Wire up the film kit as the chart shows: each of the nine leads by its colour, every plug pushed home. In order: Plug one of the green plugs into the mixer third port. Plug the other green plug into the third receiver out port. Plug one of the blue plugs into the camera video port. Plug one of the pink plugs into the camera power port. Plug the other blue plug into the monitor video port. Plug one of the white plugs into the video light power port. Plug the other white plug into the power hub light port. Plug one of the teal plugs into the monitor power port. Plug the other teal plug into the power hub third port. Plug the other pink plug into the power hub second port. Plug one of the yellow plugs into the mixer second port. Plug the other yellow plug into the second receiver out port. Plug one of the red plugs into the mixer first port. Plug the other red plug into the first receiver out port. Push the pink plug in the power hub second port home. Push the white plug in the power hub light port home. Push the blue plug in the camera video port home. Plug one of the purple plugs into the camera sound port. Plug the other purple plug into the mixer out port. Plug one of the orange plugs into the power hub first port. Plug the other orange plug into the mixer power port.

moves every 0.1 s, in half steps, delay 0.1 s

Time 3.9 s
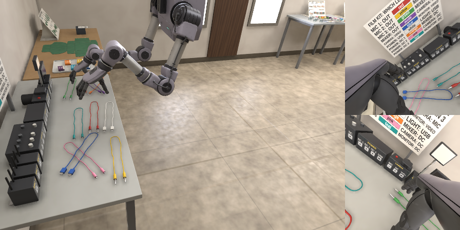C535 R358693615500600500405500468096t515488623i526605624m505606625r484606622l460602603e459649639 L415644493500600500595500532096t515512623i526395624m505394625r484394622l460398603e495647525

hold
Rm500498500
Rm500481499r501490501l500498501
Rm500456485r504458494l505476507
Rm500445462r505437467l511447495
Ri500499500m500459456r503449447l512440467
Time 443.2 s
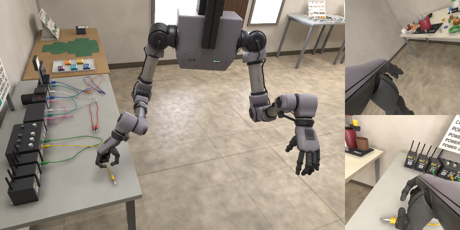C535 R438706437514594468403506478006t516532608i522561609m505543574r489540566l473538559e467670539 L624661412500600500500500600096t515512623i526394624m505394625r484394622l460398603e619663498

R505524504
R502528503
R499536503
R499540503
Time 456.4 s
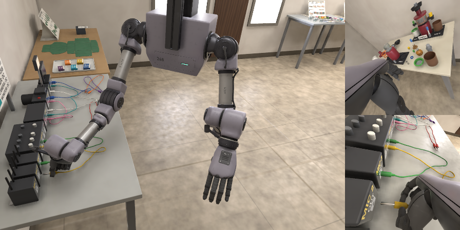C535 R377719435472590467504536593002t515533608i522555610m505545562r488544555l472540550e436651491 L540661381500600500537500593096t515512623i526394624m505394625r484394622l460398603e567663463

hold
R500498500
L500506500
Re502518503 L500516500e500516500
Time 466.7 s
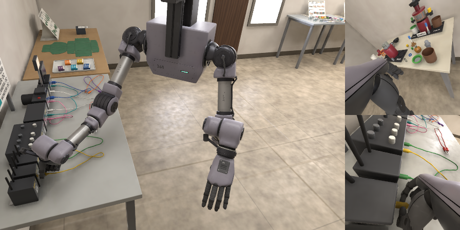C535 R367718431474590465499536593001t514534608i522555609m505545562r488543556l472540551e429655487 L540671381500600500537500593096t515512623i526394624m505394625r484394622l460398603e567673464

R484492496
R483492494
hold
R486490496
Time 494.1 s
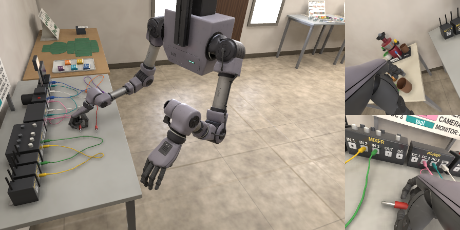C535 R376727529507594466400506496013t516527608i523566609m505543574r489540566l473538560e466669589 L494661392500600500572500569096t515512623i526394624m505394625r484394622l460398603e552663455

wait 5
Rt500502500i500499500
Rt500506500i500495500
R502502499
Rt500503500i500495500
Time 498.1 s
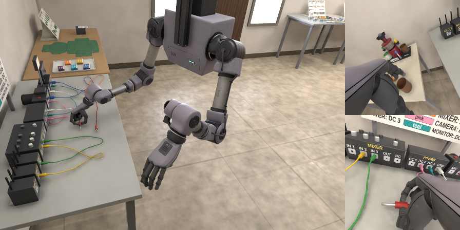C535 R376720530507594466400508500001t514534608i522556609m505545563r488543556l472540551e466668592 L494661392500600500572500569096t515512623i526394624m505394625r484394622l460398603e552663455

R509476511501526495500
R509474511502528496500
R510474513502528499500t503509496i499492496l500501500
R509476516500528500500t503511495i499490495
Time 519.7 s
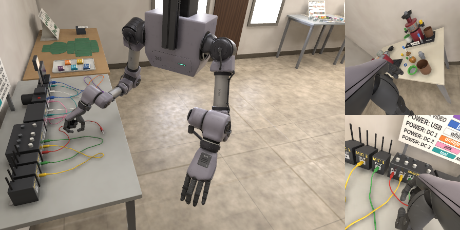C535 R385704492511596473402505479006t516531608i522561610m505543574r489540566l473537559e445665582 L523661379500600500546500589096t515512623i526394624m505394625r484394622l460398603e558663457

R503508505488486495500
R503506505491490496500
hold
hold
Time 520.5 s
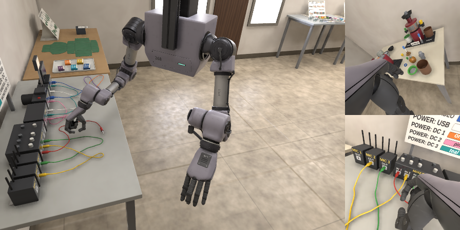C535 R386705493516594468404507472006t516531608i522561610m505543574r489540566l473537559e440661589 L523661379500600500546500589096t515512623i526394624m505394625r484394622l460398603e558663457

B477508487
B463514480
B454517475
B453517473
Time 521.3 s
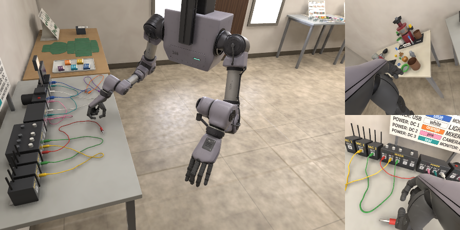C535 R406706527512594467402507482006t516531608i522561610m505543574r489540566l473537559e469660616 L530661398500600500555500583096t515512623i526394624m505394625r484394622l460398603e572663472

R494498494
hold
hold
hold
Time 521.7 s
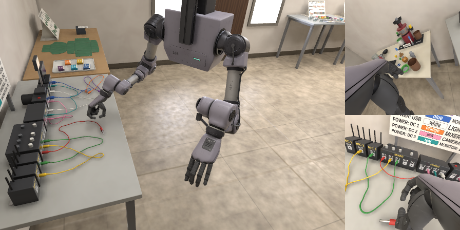C535 R405705526512594467402507482006t516531608i522561610m505543574r489540566l473537559e469661615 L529661397500600500555500583096t515512623i526394624m505394625r484394622l460398603e572663472

hold
R502506499t500497500i500503500
R503514501t500495500i501505500
R504524502
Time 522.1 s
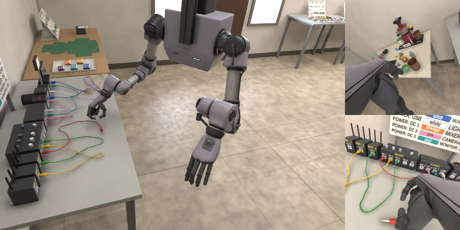C535 R405707526512593467402507482009t516529608i522564610m505543574r489540566l473537559e470661615 L529661397500600500555500583096t515512623i526394624m505394625r484394622l460398603e572663472

R505530504
R506538503
R506540503
R504538502501500502500
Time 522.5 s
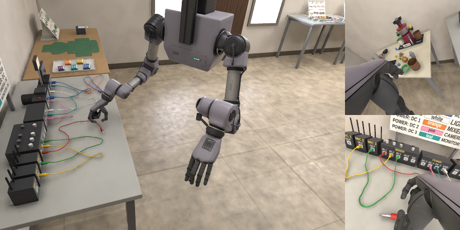C535 R406715526513594467402507482013t516527608i523566610m505543574r489540566l473537559e474663613 L529661397500600500555500583096t515512623i526394624m505394625r484394622l460398603e572663472

R504532502
R503524501
R501518502
R500510500
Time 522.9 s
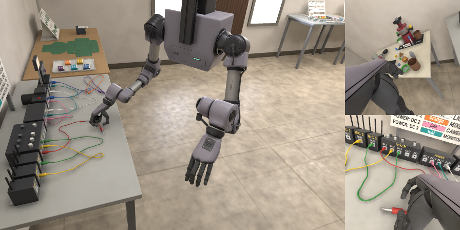C535 R407720527512594467402506482013t516527608i523566610m505543574r489540566l473537559e476664611 L529661397500600500555500583096t515512623i526394624m505394625r484394622l460398603e572663472

hold
hold
hold
R500502500
R500506500
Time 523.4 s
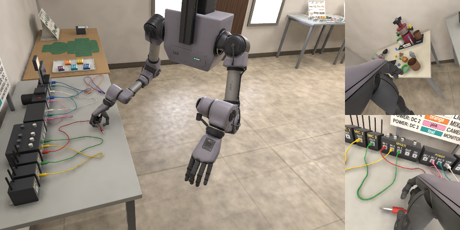C535 R407721527512594467402506482013t516527608i523566610m505543574r489540566l473537559e477664610 L529661397500600500555500583096t515512623i526394624m505394625r484394622l460398603e572663472

R503508501
R503510501
R503512501
R504510500
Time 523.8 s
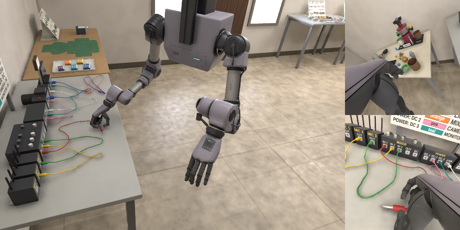C535 R407723527512594467402506482013t516527608i523566610m505543574r489540566l473537559e478664610 L529661397500600500555500583096t515512623i526394624m505394625r484394622l460398603e572663472

R504510500
R503510501
R500506500
hold
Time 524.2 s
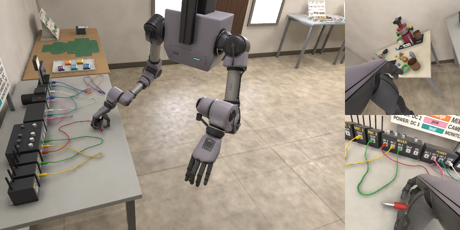C535 R408725527512594467402506482013t516527608i523566610m505543574r489540566l473537559e479665609 L529661397500600500555500583096t515512623i526394624m505394625r484394622l460398603e572663472

R500502500
R500502500
R500502500
R500504500
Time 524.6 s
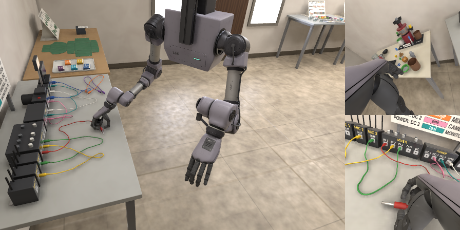C535 R408725527512594467402506482013t516527608i523566610m505543574r489540566l473537559e479665609 L529661397500600500555500583096t515512623i526394624m505394625r484394622l460398603e572663472

R500504500
R500504500
R500504500
R500504500
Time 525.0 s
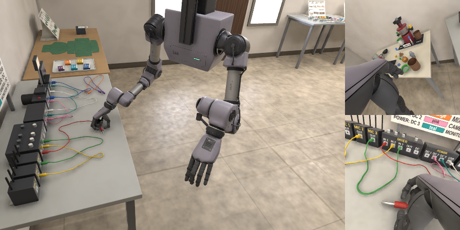C535 R408726527512594467402506482013t516527608i523566610m505543574r489540566l473537559e479665609 L529661397500600500555500583096t515512623i526394624m505394625r484394622l460398603e572663472

R500504500
R500504500
R500504500
hold
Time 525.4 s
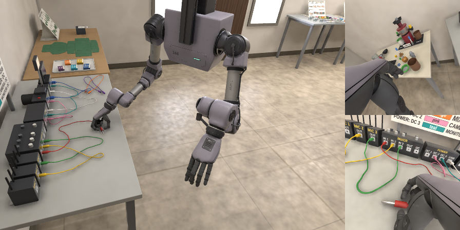C535 R408727527512594467402506482013t516527608i523566610m505543574r489540566l473537559e479665608 L529661397500600500555500583096t515512623i526394624m505394625r484394622l460398603e572663472

R500502500
R500504500
R500504500
R500500500
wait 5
Rt500503500i500498500
Rt500506500i500495500
R500502500
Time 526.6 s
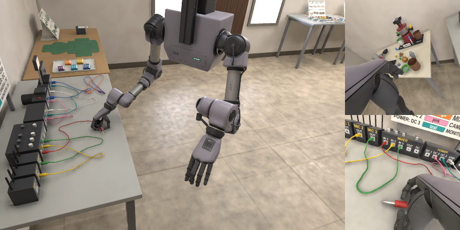C535 R408727527512594467402506482010t516529608i522564609m505543574r489540566l473537559e479665608 L529661397500600500555500583096t515512623i526394624m505394625r484394622l460398603e572663472

Ri500495500
R500502500i500495500
hold
Rt499502500i499495500
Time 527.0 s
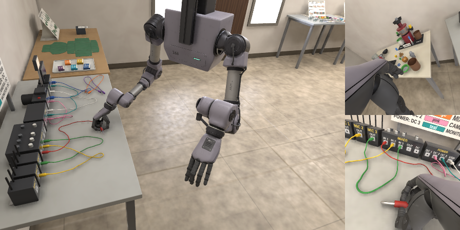C535 R408727527512594467402506482004t516532608i522559609m505543574r489540566l473537559e479665608 L529661397500600500555500583096t515512623i526394624m505394625r484394622l460398603e572663472

Rt500499500i500499500
Rt500502499i500498498m500500497r500500498l500500498
Ri500498498r500500497
Rt500505499i500496498m500500497l500500497
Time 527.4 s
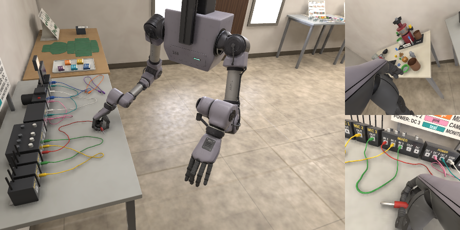C535 R408727527512594467402506482003t516532607i522557609m505544572r489541564l473538558e479665608 L529661397500600500555500583096t515512623i526394624m505394625r484394622l460398603e572663472

R500502500t500504499m500500497r500500497
Rm500500497r500500497l500500498
Rm500500497l500500498
Rm500500497r500501497l500500498
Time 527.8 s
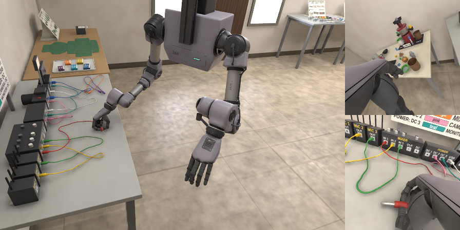C535 R408727527512594467402506482002t516533607i522557609m505544568r489541560l473538555e479665608 L529661397500600500555500583096t515512623i526394624m505394625r484394622l460398603e572663472

hold
Rm500500497r500501498l500501498
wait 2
R500494500t500505499i499495498m500501500l500501499
R500488500t501511496i499490495l500501500
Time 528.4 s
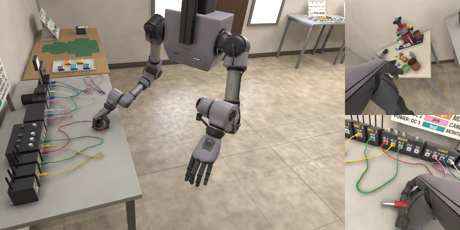C535 R408727527512594467402506482002t516533607i522557609m505544565r488542558l473538553e479665608 L529661397500600500555500583096t515512623i526394624m505394625r484394622l460398603e572663472

R500484500t502515493i499486492l500501500
R500482500t502510496i499490495m500500499r500501499l500501499
R500480500t502508497i499492496m500500498r500501498
R500484500t503508497
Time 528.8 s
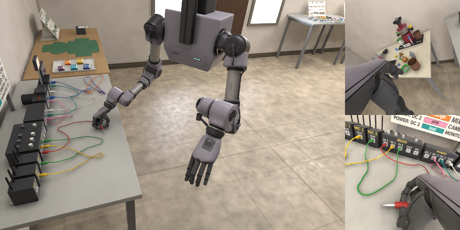C535 R408723527512594467402506482001t514534607i522556609m505544564r488542557l472540552e478665610 L529661397500600500555500583096t515512623i526394624m505394625r484394622l460398603e572663472

R501490502
R500496500
hold
hold
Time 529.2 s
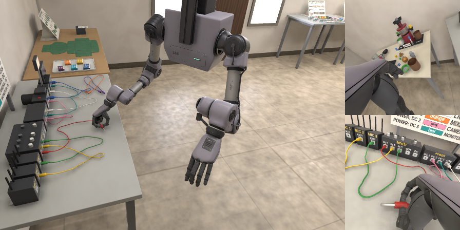C535 R408722527512594467402506482001t515534608i522556609m505545563r488543556l472540551e478664610 L529661397500600500555500583096t515512623i526394624m505394625r484394622l460398603e572663472

R500488496499502498500
R499474491496506498500
R496456481494510494500
R493442472493514492500
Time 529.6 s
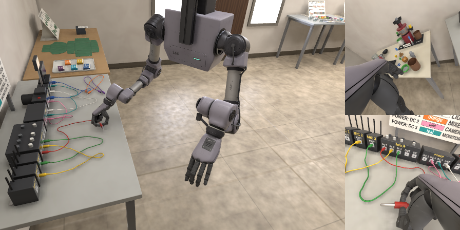C535 R408716524513593464401508486001t515534608i522556609m505545563r488543556l472540551e477664610 L529661397500600500555500583096t515512623i526394624m505394625r484394622l460398603e572663472

R490438464492520491500
R491442461494526490500
R492450458497528488500
R492454458498530489500t503511495i499491495
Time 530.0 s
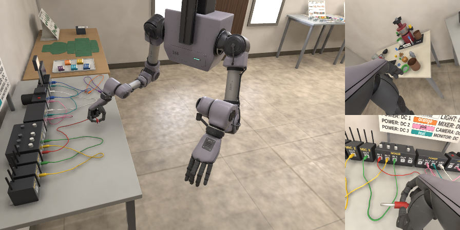C535 R406704516512590458401515503001t515534608i522556609m505545563r488543556l472540551e475668600 L529661397500600500555500583096t515512623i526394624m505394625r484394622l460398603e572663472

R489460458498532489500t504512494i499489493
R489466462499532491500t503511495i499490494l500500499
R490470464499530494500t503509496i499492495m500501499
R493472465497530495500
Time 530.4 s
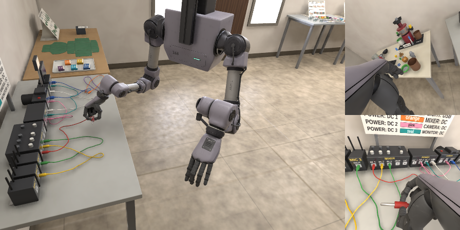C535 R404696509509589455405521524001t515534608i522556609m505545563r488543556l472540551e476672586 L529661397500600500555500583096t515512623i526394624m505394625r484394622l460398603e572663472

R495476464497532495500i499492496
R492478463498534497500
R492480463498534497500
R493482465498532497500t503508497
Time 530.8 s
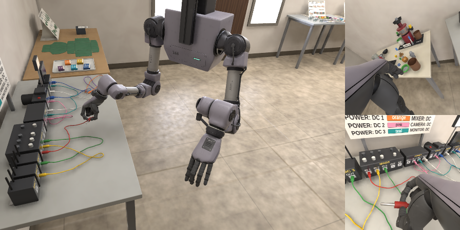C535 R402691500499587451416526548002t515534608i522556609m505545562r488543556l472540550e478672565 L529661397500600500555500583096t515512623i526394624m505394625r484394622l460398603e572663472

R494486466499530498500
R492488467499532498500
R492490467500528500500
R493494472500524500500
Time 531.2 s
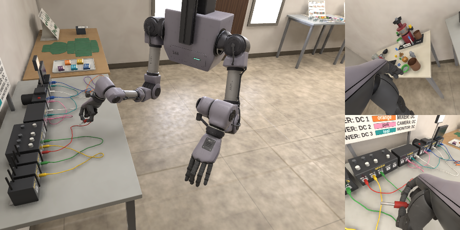C535 R400688493489587452429527565002t515534608i522556609m505545562r488543556l472540550e478670552 L529661397500600500555500583096t515512623i526394624m505394625r484394622l460398603e572663472

R496498477500520500500
R497498483503514501500
hold
hold
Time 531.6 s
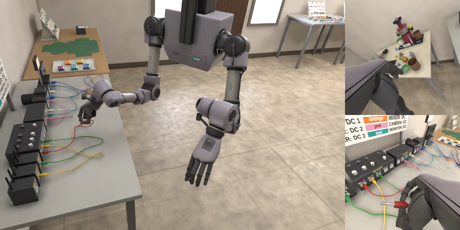C535 R399687489484587454437526573002t516534608i522556609m505545562r488543556l472540550e478668545 L529661397500600500555500583096t515512623i526394624m505394625r484394622l460398603e572663472

R500500500
hold
hold
hold
B503499505
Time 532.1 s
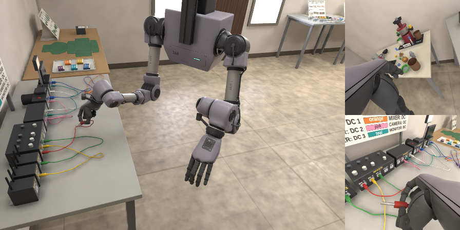C535 R399687489484587454436526573002t516534608i522556609m505545562r488543556l472540550e478668545 L529661397500600500555500583096t515512623i526394624m505394625r484394622l460398603e572663472

B513495518
B527490536
B539485552
B543484558
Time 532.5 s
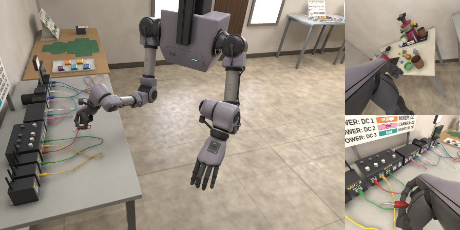C535 R397687470488587453430526566002t516534608i522556609m505545562r488543556l472540550e470668533 L535661391500600500547500588096t515512623i526394624m505394625r484394622l460398603e571663469

B542484557
B536487548
B525491534
B511496516
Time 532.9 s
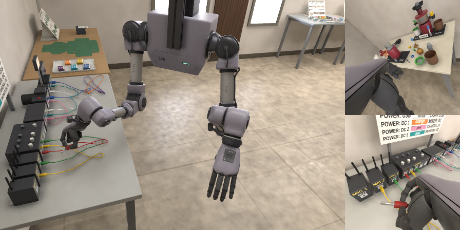C535 R396687439495587452421526555002t516534608i522556609m505545562r488543556l472540550e460668514 L545661382500600500534500594096t515512623i526394624m505394625r484394622l460398603e569663465

hold
hold
hold
hold
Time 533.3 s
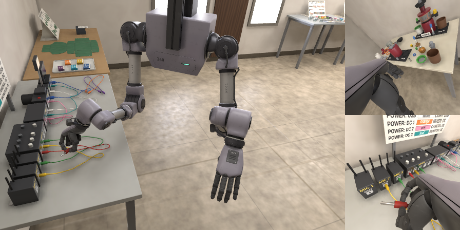C535 R397687439496587452420526555002t516534608i522556609m505545562r488543556l472540550e459668513 L546661382500600500533500594096t515512623i526394624m505394625r484394622l460398603e569663465

hold
hold
R500504500 L500504500
R500514500e500514500 L500514500e500514500
R500530500e500532500 L500530500e499532498
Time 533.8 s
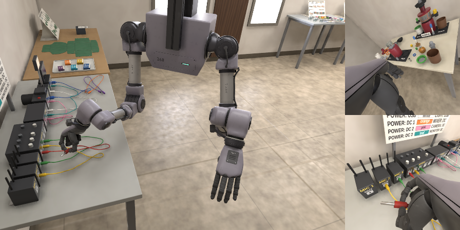C535 R397689439496587452420526555002t516534608i522556609m505545562r488543556l472540550e459669513 L546662382500600500533500594096t515512623i526394624m505394625r484394622l460398603e569665466

R500544500e500542500 L500544500e500542500
R500552500e500542504 L500552500e501544506
R500548500e499542503 L500548500e500542504
R501542502e500540500 L501544502e501542502
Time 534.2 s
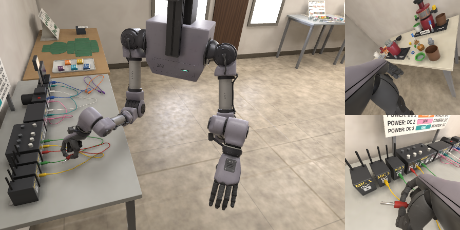C535 R397699439496587452420526554002t516534608i522556609m505545562r488543556l472540550e459679514 L546673382500600500533500594096t515512623i526394624m505394625r484394622l460398603e569674466

R500538500e500540500 L500538500e500540500
R500538500e500540500 L500538500e500540500
R500534500e499540498 L500534500e500538496
R500522500e499536494 L500524500e498534492
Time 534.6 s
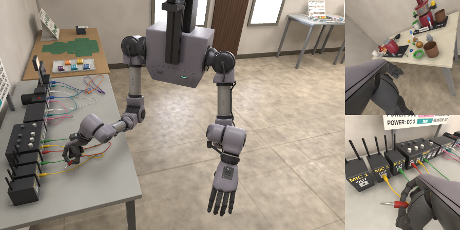C535 R397707439496587452420526555002t516534608i522556609m505545562r488543556l472540550e459687514 L546681382500600500533500594096t515512623i526394624m505394625r484394622l460398603e570683466

R500508500
hold
hold
hold
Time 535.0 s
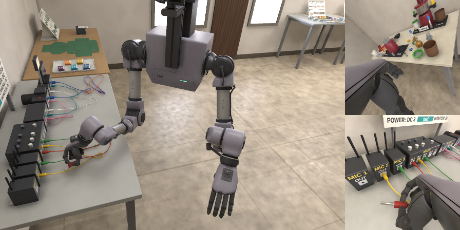C535 R397708439496587451420526555002t516534608i522556609m505545562r488543556l472540550e459690513 L546682382500600500533500594096t515512623i526394624m505394625r484394622l460398603e569685465

hold
hold
R500502500499504498500
R500502500500508496500
R499500498498514492500
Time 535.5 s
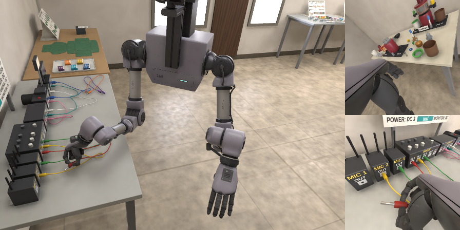C535 R397709439496587451422527556002t516534608i522556609m505545562r488543556l472540550e459689513 L546682382500600500533500594096t515512623i526394624m505394625r484394622l460398603e569685465

R498500497496518489500
R497502495496522486500
R494502494497526488500
R493502492497528488500
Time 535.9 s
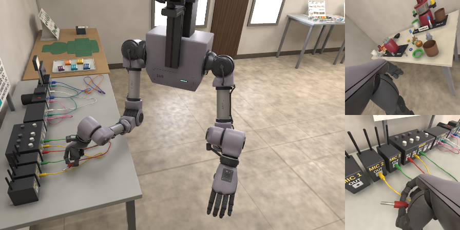C535 R396709438496586450433535566002t516534608i522556609m505545562r488543556l472540550e455688509 L546682382500600500533500594096t515512623i526394624m505394625r484394622l460398603e569685465

R494502490497528488500
R495504487497526488500
R494506485498526489500
R492508482498528489500
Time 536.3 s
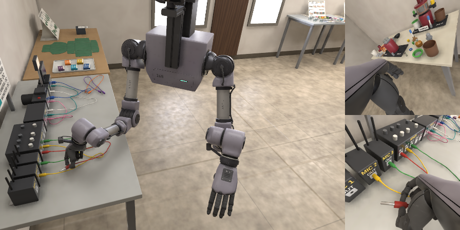C535 R395710436493586449452542577002t516534608i522556609m505545562r488543556l472540550e451686504 L546682382500600500533500594096t515512623i526394624m505394625r484394622l460398603e569685465

R490508478499528491500
R485508474500528493500
R484508472500528493500
R485508470500530493500
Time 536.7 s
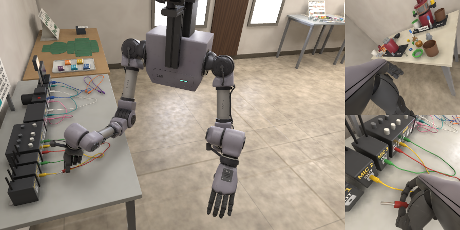C535 R392712431487586451472544585002t516534608i522556609m505545562r488543556l472540550e446681497 L546682382500600500533500594096t515512623i526394624m505394625r484394622l460398603e569685465

R485508470503530494500
R482512469504530495500
R482514469504528495500t503511495i499490495m500500501
R481520467503522498500t503513494i499489494
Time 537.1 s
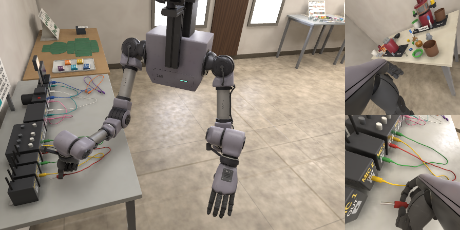C535 R388714424481588457494543590002t516534608i522556609m505545562r488543556l472540550e441674488 L546682382500600500533500594096t515512623i526394624m505394625r484394622l460398603e569685465

R480524470500516500500t504515493i499487492
R483522475498512501500t504516492i499486491
R489514481498508501500t504518490i499484489
R494506490i499483489
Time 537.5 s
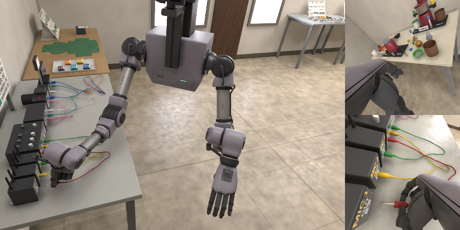C535 R384719418476588460505542590001t516534608i522556609m505545563r488543556l472540550e437667481 L546682382500600500533500594096t515512623i526394624m505394625r484394622l460398603e569685465

Rt504514493i499487492m500500499
Rt503509496i499491496r500501499l500501500
Rt503508496i499492496
Rt503508496
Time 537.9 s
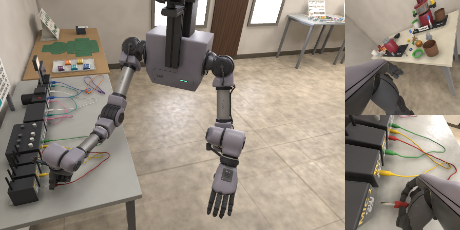C535 R384719418476588460506543590001t515534608i522556610m505545562r488543555l472541550e437667481 L546682382500600500533500594096t515512623i526394624m505394625r484394622l460398603e569685465

hold
hold
R496500498501498497500
R491498496
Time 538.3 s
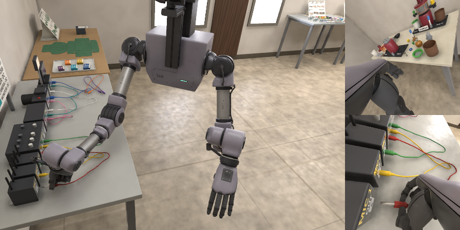C535 R384719417476588460505543590002t516534608i522556610m505545562r488544555l472541550e437667481 L546682382500600500533500594096t515512623i526394624m505394625r484394622l460398603e569685465

R487498494501498497500
R489498493501498497500
hold
R499500498
